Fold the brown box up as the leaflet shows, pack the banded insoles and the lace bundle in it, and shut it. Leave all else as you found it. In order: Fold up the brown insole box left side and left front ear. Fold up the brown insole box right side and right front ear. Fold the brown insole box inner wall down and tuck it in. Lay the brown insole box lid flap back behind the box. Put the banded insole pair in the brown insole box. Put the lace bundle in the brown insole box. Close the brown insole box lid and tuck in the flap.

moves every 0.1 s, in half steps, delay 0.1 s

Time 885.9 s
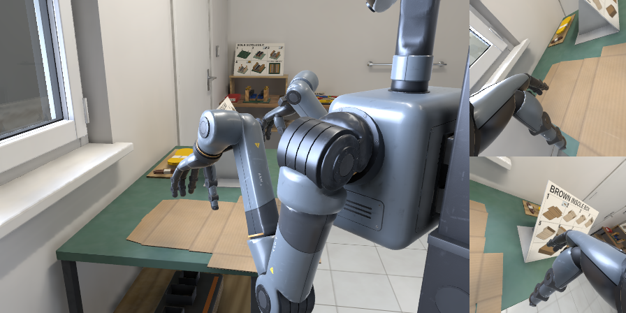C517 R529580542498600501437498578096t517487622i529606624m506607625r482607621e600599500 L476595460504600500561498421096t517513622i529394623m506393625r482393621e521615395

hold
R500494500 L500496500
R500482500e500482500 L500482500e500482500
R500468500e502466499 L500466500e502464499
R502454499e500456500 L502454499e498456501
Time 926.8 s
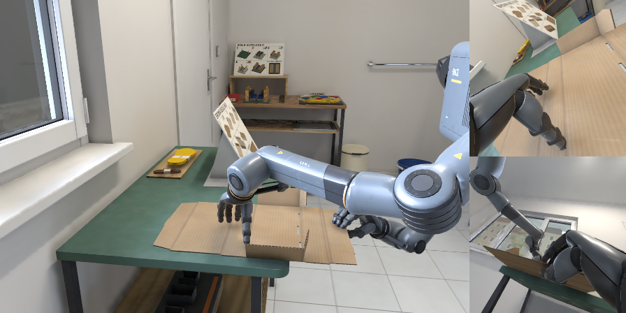C517 R574624475412515455481402505008t517533624i525558625m506558625r486559621e685588517 L501621469502600502524501403096t517513622i529394623m506393625r482393621e576564387

Rt501514495i499492497m500495498
Rt501515495i499491497m500495498r501493499
Rt502517493i499491496m500494497r500495498
R497500500t503519492i499490496m500493497r500494498
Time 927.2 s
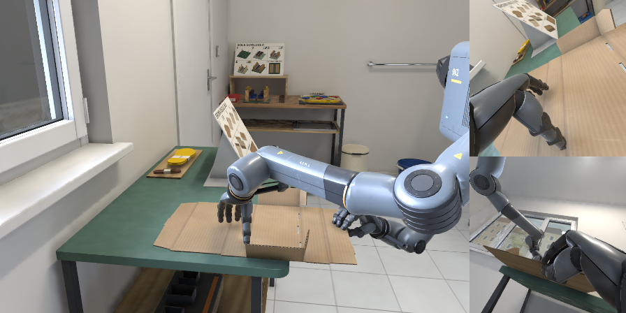C517 R574624475412515455481402505000t517539622i524553623m506556624r487557622e685588517 L501621469502600502524501403096t517513622i529394623m506393625r482393621e576564387

R488502501t503520492m500493497r500494498
R475504503r500495498
R460502507i499490496m500493497
R451500508e464512511 L500502500
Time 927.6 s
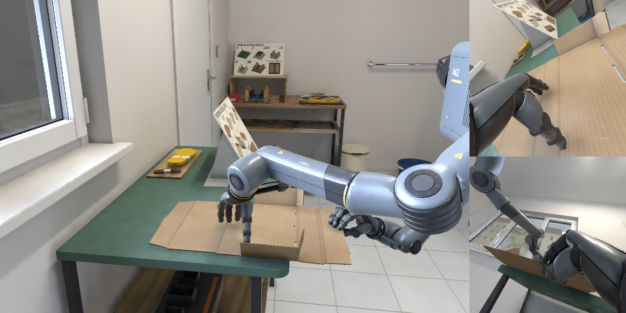C517 R569624476412515455481402505000t517539622i524553623m506556624r487557621e681589517 L501621469502600502524501403096t517513622i529394623m506393625r482393621e576564387

R457500506e466510517 L500512500
R471500504e475506513 L500522500
R487500502 L500526500
R496500501 L500522500
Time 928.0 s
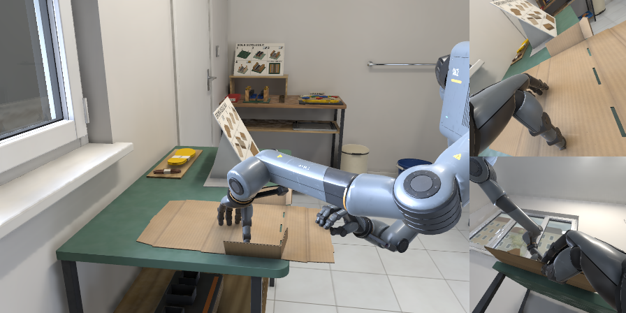C517 R562624477412515455481402505000t517539622i524553623m506555624r487557621e675591520 L501624469502600502524502403096t517514621i529394623m506394625r482393621e576564388

L500522500499500498500
Lm500499500
L500522497
Lt501497501m500498500
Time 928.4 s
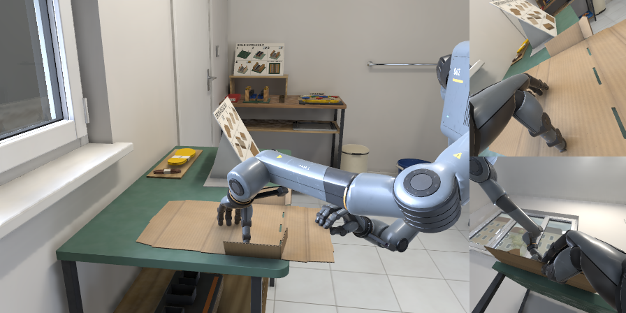C517 R562624477412515455481402505000t517539622i524553623m506555624r487557621e675591520 L501624469501600502524502403096t517515621i529394623m506394624r482393621e576564389

R497500500 Lt501496501m500497500
R496492501499500491500
R496484501496500481500 Lt501495502m500497501
R491474501494502472500
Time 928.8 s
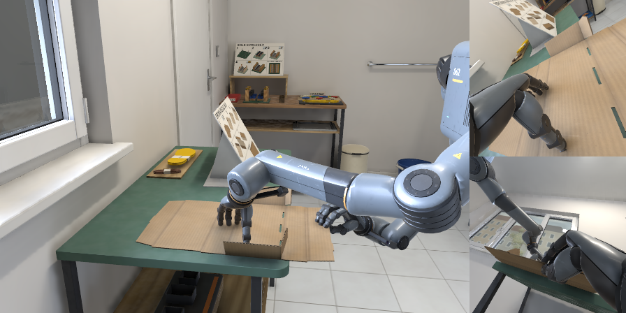C517 R562622477413520455475403506000t517539622i524553623m506555624r487557621e678590520 L501624469501600502524502403096t517515621i529394623m506394624r482393621e576564389

R487466502495502466500 Lt501494502m500497501
R485464503494502465500
R484468505493502463500 Lm500497500
R481470504493502463500
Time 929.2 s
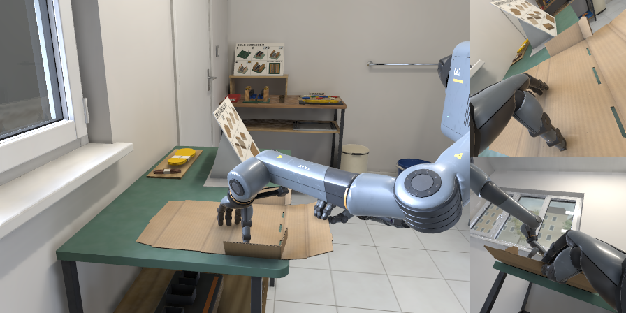C517 R560616477419538454453412510000t517539622i524553623m506555624r487556621e686587519 L501624469501600502524502403096t517514621i529394623m506393625r482393621e576564389

R481470504493502463500
R481472504493502463500 Lt501495502
R478472504495500462500
R476474505495500462500
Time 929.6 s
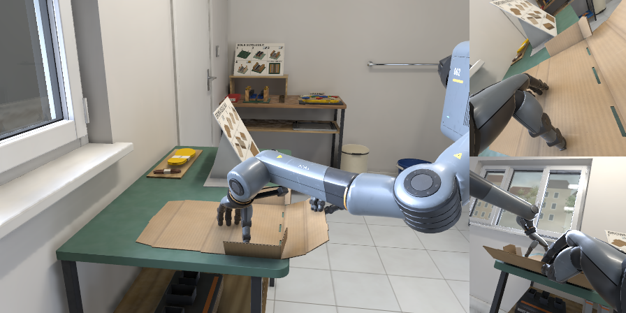C517 R557609478435559452428432514000t517539622i524553623m506555624r487556621e690585515 L501624469501600502524502403096t517513622i529394623m506393625r482393621e576564389

R475474503493500463500 Lt501495501
R474476504493500463500t504520491r500497499
R474480504495500462500e454520508
R472482506495500462500e440522533 Lt501494502
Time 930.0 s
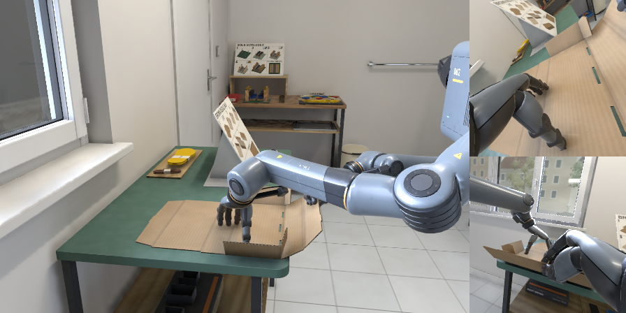C517 R553604479453572449412455517000t516539622i524552623m506555624r487556621e683589514 L501624469501600502524502403096t517514621i529394623m506393625r482393621e576564389

R469482505495500462500e427522553
R469484505495502462500e418518554 Lt501493502
R467486506495502462500e417514535
R467486506495500462500 Lt501492502
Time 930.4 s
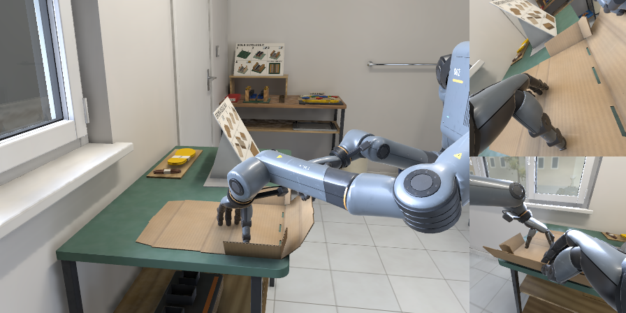C517 R547600480474580445403482519000t516538622i524552623m506555624r487556621e666593524 L501624469501600502524502403096t517513622i529394623m506393625r482393621e576564389

R465488506495500462500
R465490506493500463500e409500514 Lt501493501m500498500
R465494506493500463500e407490532 Lt501494501
R465496506495500462500e410486526 Lt500495501
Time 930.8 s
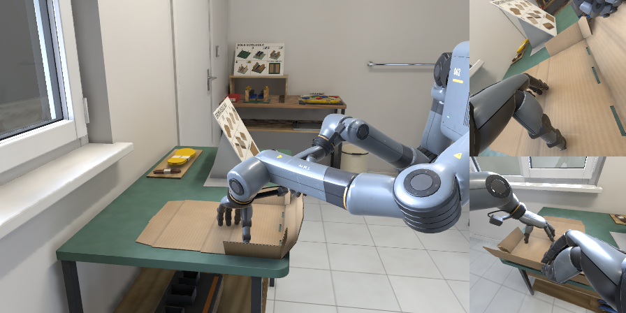C517 R541597481497581441402510519000t516538622i524552623m506555624r487557621e646592528 L501624468501600501524501403096t517513621i529394623m506392624r482393621e576564389

R467498506495500462500e417486505 Lm500499500
R469500505495500462500e425484495 Lt500495501
R472504506495502462500t505522491i499493497m500494498
R476510505493502463500e437478501 Lm500500501
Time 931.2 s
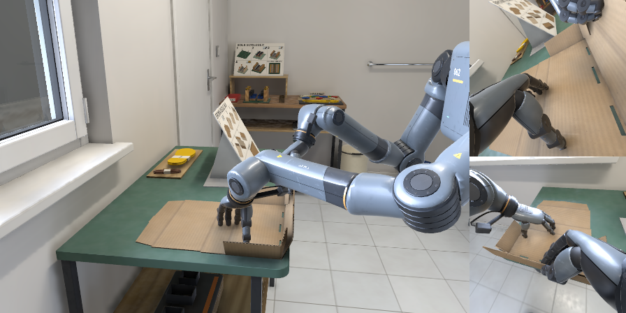C517 R536596482517577438408534517000t516537622i524551623m506555624r487557621e633590529 L501624469501600501524501403096t517513621i529394623m506392624r482393621e576564389

R480516502493500463500e441474518
R482520503495500462500e448474513
R487526502495502462500t506524490i500495498e457480499
R493530500495502466500 Lm500501500
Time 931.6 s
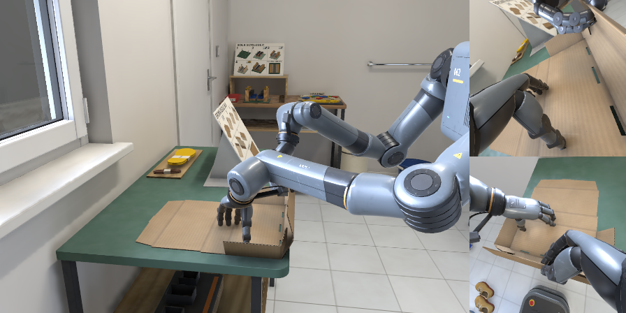C517 R533599482539565434423562515000t516537623i524551623m506554624r487556621e617583530 L501624469501600502524501403096t517513621i529394623m506392625r482393621e576564389

R496534501496500474500
R494534502497500482500
R494532502499502488500e493492507 Lt501494501
R496528501i499493497m500496498e499494516
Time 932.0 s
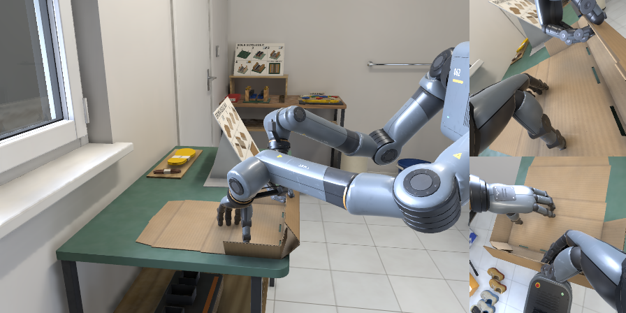C517 R533604482548556433433573513000t517538622i524552623m506554624r487555621e614581530 L501624469502600501524501403096t517513621i529394623m506392624r482393621e576564389

R496522498t503517493i500494497m500497498r500499500e503498515 Lm500502501
R499510496503498508500t501505498i500497499m500499499 L502522499
R502500496506498515500t500499500i500499500m500501500r500501500
R508492497509498523500t500498500i500501500m500501500r500502500 Lm500503501
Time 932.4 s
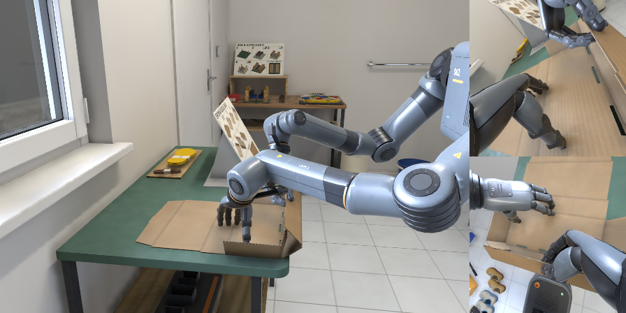C517 R534604482545560434429569514000t517537623i524553623m506554624r487554621e615581533 L501624468502600501524501403096t517513621i529394623m506392624r482393621e576564389

R514488495511496529500t500499500i500502500m500502500r500503500
R514484495511496532500t501499500i500503500m500503500r500504500
R512482496512496533500t501496500i501507501m500508501r499507500 Lm500504501
R511482495512496533500t501489500i501513501m500513501r499509500
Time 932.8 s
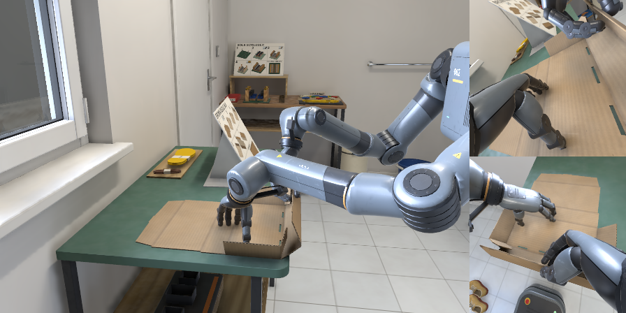C517 R537601481534573440417553517006t517533623i524555623m506556624r486558621e621584535 L501624468502600501524501403096t517513621i529394623m506391624r482393621e576564389

R514480495511496532500t501482500i502518501m500514501r499514500 L501522502
R513478498512496531500t500476499i502520501m500514500r499516501 Lm500504502
R513480498514498529500t500475498i502519500m500516500r498519500 Lm500504502
R515482497514498529500t499490500m500514500r499513500
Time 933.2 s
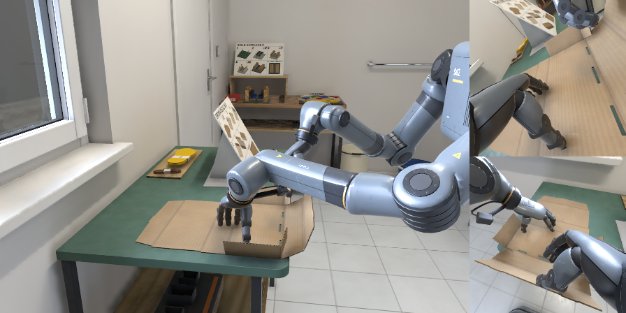C517 R540596481513586450405526519051t517508623i526578625m506575624r485577621e631586539 L501624469501600502524501403096t517513621i529394623m506392625r482393621e576564389

R516484495512498531500t500499501m500510500r499508500 Lm500504501
R519488496512498531500t500505501
R522492496512498531500
R529498496512500531500
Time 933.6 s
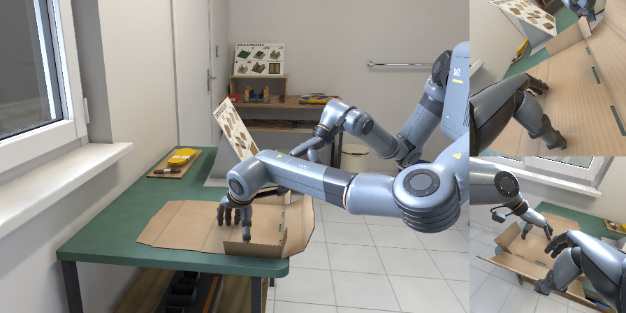C517 R545592480492591459402500519060t517508624i527584624m506585624r484585621e641587542 L501624469501600502524501403096t517513621i529394623m506393625r482393621e576564389

R537504493512502531500 Lm500504501
R540508491512502531500
R542510489512500531500 Lt500494501
R543512491512500531500e579492507
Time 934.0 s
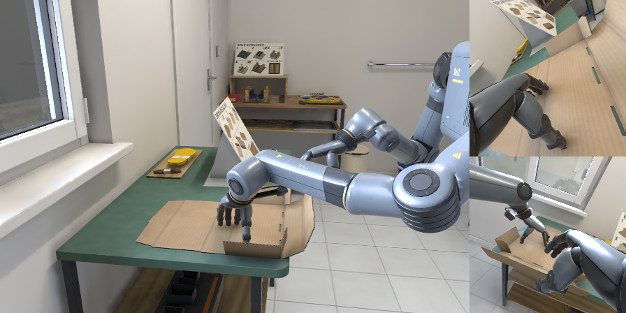C517 R553593478470590469405474519060t517508623i527585624m506585624r484585621e657588543 L501624469501600502524501403096t517513621i529394623m506393624r482393621e576564389

R543516491511502529500e578488502
R537514493509502523500
R526510496507500517500 Lm500505501
R512508499504500509500
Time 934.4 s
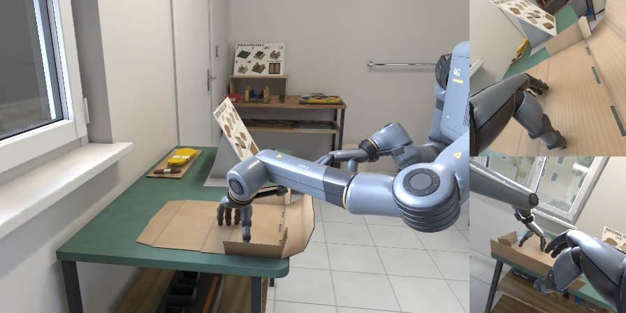C517 R562594477453585476412456517060t517508623i527585624m506585624r484585621e671585543 L501624469502600501524501403096t517513621i529394623m506393624r482393621e576564389

R500506500500500503500
Lt500494502
hold
hold
